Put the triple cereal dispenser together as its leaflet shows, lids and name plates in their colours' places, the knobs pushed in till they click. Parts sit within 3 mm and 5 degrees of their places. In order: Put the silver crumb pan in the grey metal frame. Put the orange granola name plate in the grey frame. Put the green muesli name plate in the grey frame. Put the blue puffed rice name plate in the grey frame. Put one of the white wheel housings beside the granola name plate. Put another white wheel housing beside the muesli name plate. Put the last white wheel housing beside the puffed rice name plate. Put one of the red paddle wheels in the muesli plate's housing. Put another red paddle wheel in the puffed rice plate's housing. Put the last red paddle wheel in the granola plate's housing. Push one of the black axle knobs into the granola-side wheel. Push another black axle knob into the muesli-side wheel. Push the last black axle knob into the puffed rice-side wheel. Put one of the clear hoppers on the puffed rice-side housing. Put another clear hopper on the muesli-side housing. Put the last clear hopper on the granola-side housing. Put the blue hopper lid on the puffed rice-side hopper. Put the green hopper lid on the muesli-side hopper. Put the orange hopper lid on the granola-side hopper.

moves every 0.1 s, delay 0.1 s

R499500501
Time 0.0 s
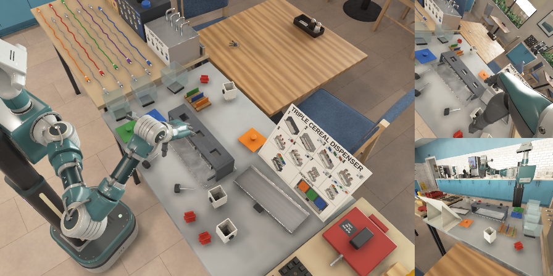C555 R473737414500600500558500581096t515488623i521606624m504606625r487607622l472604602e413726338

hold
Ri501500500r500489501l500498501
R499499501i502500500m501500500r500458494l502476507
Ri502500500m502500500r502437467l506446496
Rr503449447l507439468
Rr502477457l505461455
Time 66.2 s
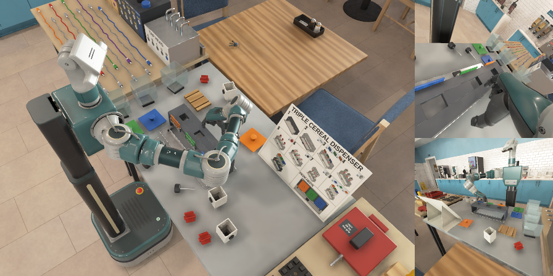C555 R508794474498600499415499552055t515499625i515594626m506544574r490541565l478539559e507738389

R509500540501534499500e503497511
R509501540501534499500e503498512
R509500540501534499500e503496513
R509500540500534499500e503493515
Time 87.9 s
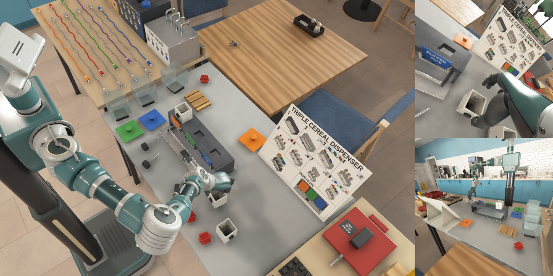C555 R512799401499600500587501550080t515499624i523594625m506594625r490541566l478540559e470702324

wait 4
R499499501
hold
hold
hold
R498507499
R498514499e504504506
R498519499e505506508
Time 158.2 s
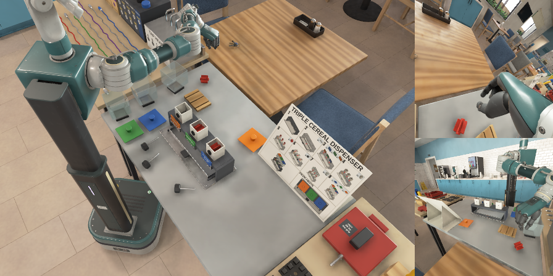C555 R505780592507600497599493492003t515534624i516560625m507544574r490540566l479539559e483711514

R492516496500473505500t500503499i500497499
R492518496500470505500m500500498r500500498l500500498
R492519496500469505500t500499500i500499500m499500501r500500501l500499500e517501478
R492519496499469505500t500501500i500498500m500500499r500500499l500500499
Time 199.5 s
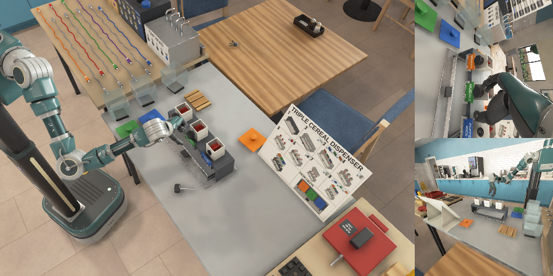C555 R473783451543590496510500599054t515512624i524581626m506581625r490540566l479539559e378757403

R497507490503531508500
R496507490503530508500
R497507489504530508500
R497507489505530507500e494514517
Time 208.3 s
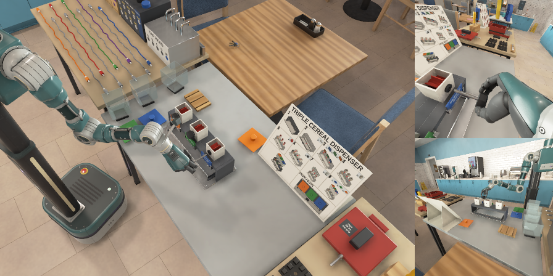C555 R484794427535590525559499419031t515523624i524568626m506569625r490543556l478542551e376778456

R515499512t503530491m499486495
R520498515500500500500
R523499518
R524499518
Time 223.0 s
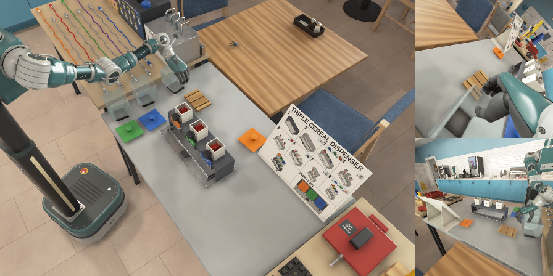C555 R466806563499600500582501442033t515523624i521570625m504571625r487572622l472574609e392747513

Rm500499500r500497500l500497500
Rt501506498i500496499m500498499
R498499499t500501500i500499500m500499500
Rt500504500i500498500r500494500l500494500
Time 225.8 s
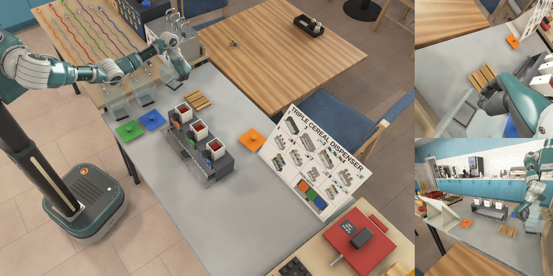C555 R466800563475595520579532448000t516539624i521554626m504553624r488550621l472550609e395747510

hold
R499488499
R499474498
R500455496r501498500
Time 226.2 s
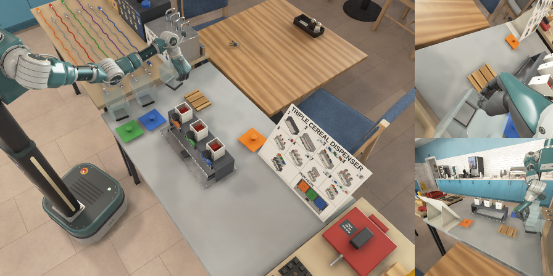C555 R467796562475595520579532448000t516539624i521554626m504553624r487550621l472550609e395747511

R501443491500501500500
R505435484
R508435475500501500500
R514442462500502500500
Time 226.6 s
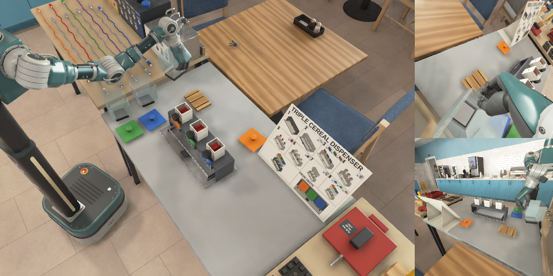C555 R469772557476595520579531447000t516539624i521554626m504553624r488550622l472550609e397744511

R518453450500503501500
R522469441500503501500
R524481436500503500500
R524491433500504500500
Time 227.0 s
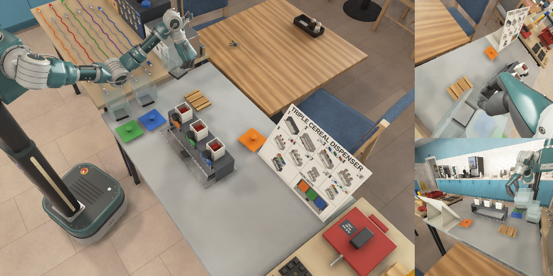C555 R476759538476595521577532444000t516539624i521554626m504553624r488550622l472550609e403743507

R525493432500504500500t500510496r500498499e522504465
R524494433500504500500e523502464
R525495432499504500500
R525495432499504500500
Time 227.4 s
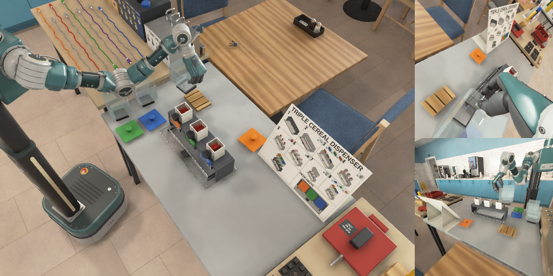C555 R489757508478595522573531440000t515538624i521553626m504552624r487549621l472550609e413746490

R525494433500503500500
R525494433500503500500
R524494433500504500500
R524495432499504500500
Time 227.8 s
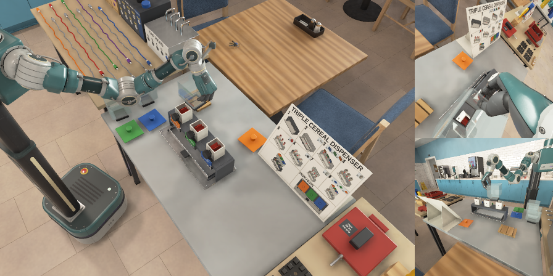C555 R499756485478595523571531437000t515538624i521553626m504552624r487549621l472550609e419744480

R524494433500504499500
R525495433500504499500
R525495433500504499500
R523499436499504500500
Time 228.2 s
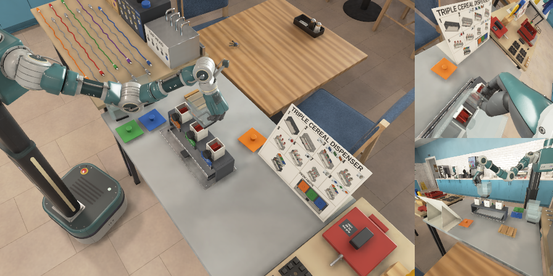C555 R511754455480595524567531433000t515538624i521553626m504552624r487549621l472550609e428735462

R520502442
R514508458500502499500
R508511473500502499500
R503511489
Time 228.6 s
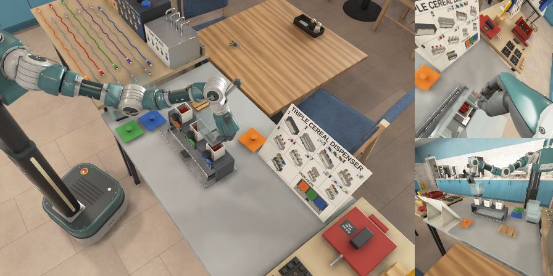C555 R519757437481595525565531430000t515538624i521553626m504552624r487549621l472550609e432727452

R500507497
R498503500
hold
hold
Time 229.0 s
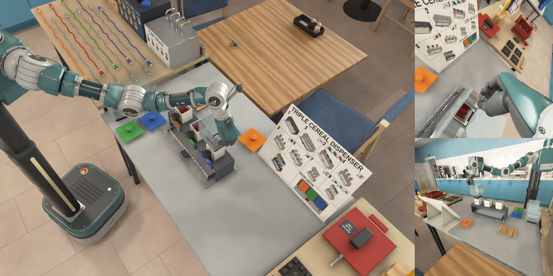C555 R519760436481595524564531430000t515538624i521553626m504552624r487549621l472550609e431727452

hold
hold
hold
R496498501
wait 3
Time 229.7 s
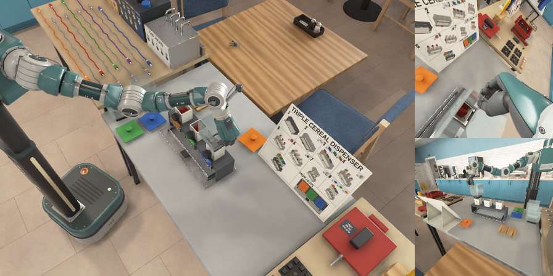C555 R519759436481595524564530430000t515538624i521553626m504552624r487549621l472550609e431727452

R498505500501499500500
R498510499502498501500
R497514499
R497512499
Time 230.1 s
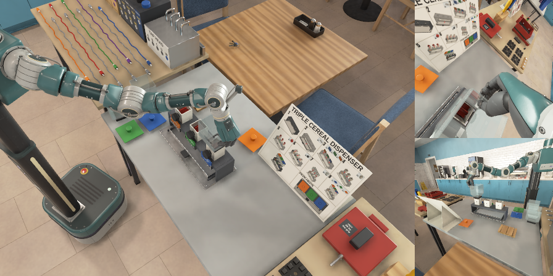C555 R519762436480595525565532431000t515538624i521553626m504552624r487549621l472550609e431728451

R497510500
R498506501
hold
R497500500
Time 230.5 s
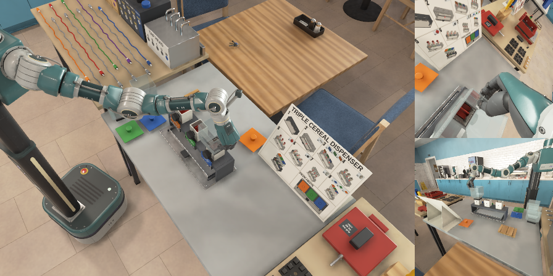C555 R519766436480595525565532431000t515538624i521553626m504552624r487549621l472550609e431729451

hold
hold
hold
Rt500505499i500496499m500499500
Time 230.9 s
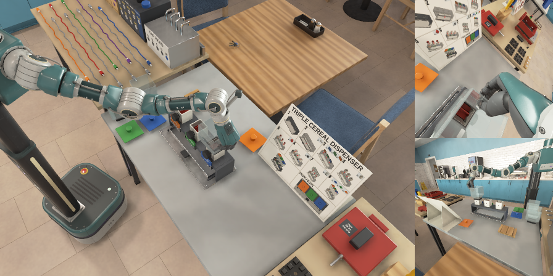C555 R519766436480595525565532431000t515538624i521553626m504552624r487549621l472550609e431729451

Rt501500500i500499500m500500501r500500501
Rt500499500i500501500m500501500r500501500l500501500
R497501501t500499500i500502500m500502500r500502500l500502500
Rt500499500i500503500m500503500r500503499l500503500
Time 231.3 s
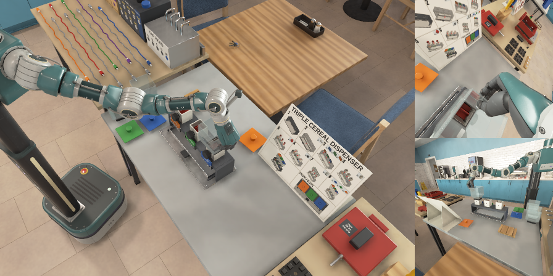C555 R519766436480595525565532431002t516536624i521554626m504552625r487549622l472550609e431729451

Rt500498500i500503500m500504500r500504500l500504500
Rt499492499i500511499m500510500r500511500l500511500
Rt499493500m500510501r500509500l500513500
Ri500507500m500507501r500509500
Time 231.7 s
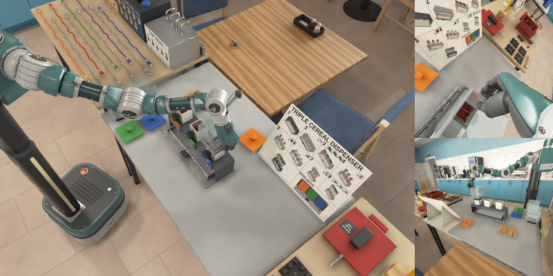C555 R519767436480595526565532431014t515531624i521561625m504560624r487557621l472559609e430729451

Rr500507500l500507500
R498493499m500501500
R498483499
R497469499t500497500i500503500m500504500r500504500l501503500
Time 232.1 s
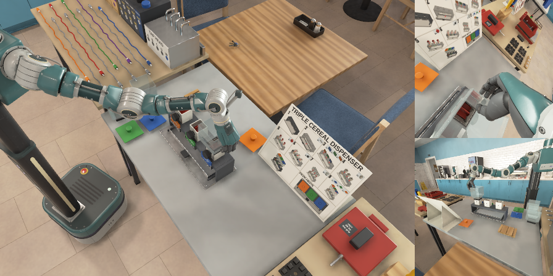C555 R519765436480595526565532431022t515528624i521566626m504565625r487566621l472568609e431728451

R497458500
R495451503499499499500
R491449508499497499500l500501500
R482461522499492499500
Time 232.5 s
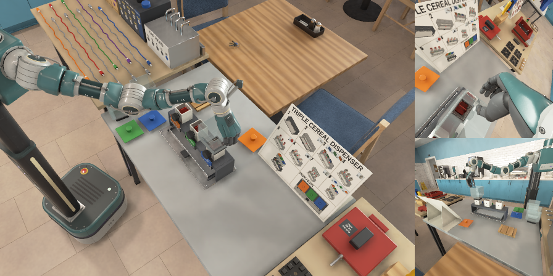C555 R519749437481595524566531432028t515525624i521568626m504569625r487569621l473570609e433722453

R470482539498486498500
R460505552498481498500
R457516556498480497500
R457520555498480497500
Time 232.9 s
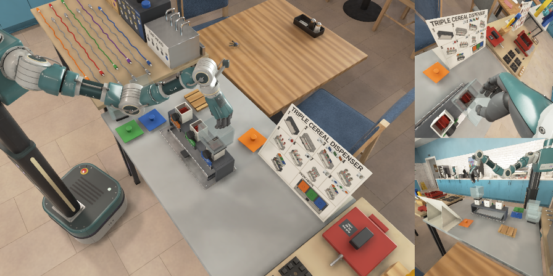C555 R507743452480596518579527445028t515525624i521569626m504569625r487569621l473571609e426738461

R457522554498480497500
R457522554498479498500
R458522554499480498500
R458522554499480497500
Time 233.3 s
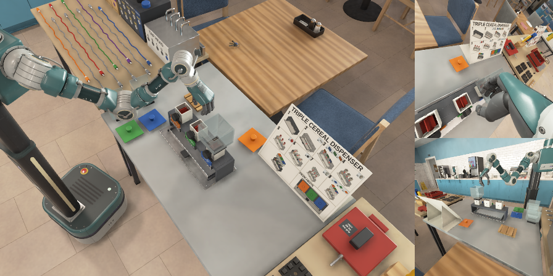C555 R490752473481598509592521468028t515525624i521569626m504569625r487569621l473571609e413754469

R458523554499480497500
R458522554499480497500
R458521553500480497500
R458521553500480496500
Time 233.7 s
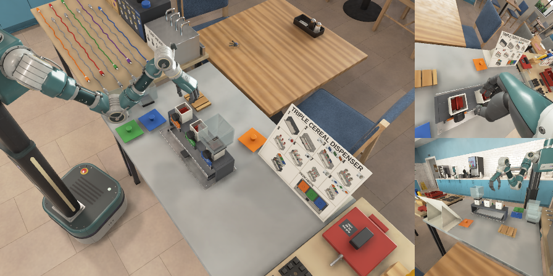C555 R474760494484599503598516494028t515525624i521569626m504569625r487569621l473571609e399765474

R458521553500480496500
R458521553501480496500e472516495
R458520552501480496500e479513487
R459521551501480496500e486510481
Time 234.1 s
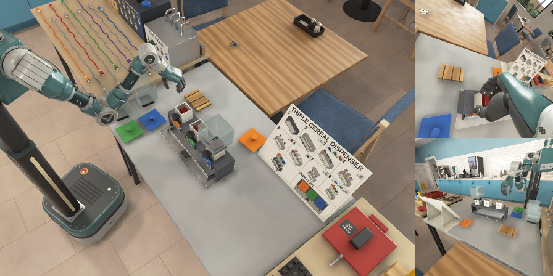C555 R457769515489599499597510521028t515525624i521569626m504569625r487569621l473571609e387772473

R459521553502481497500e491507483
R459522553502481497500e494505486
R458523552502481497500e490505495
R461524549503481497500e493503495
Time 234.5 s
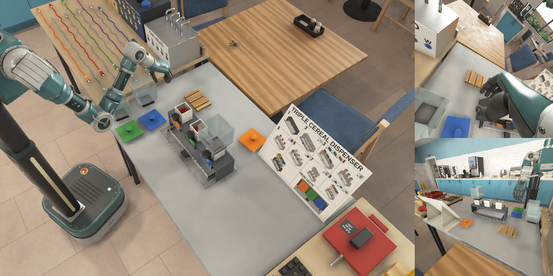C555 R443776533494600498590506544028t515525624i521569626m504569625r487569621l473571609e384774469

R465525545503483497500e497502494
R473524534502487498500e498501495
R482522522501491499500
R491517511501496499500
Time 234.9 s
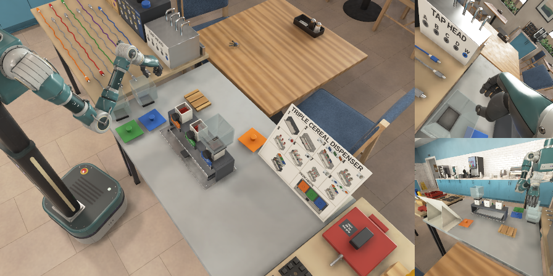C555 R428787552499600500576501564028t515525624i521569626m504569625r487569621l473571609e381775468

R496512504
R498507500501500500500
hold
hold
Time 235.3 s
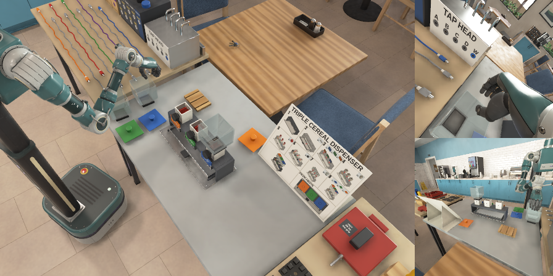C555 R427791554499600501575500566028t515525624i521569626m504569625r487569621l473571609e380776467

hold
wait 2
R500499500
hold
R500500500
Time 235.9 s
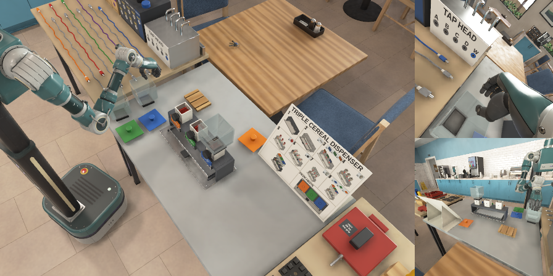C555 R427792554499600501575500566028t515525624i521569626m504569625r487569621l473571609e380776467

hold
R499499499
hold
R499504500
R499514500500500499500
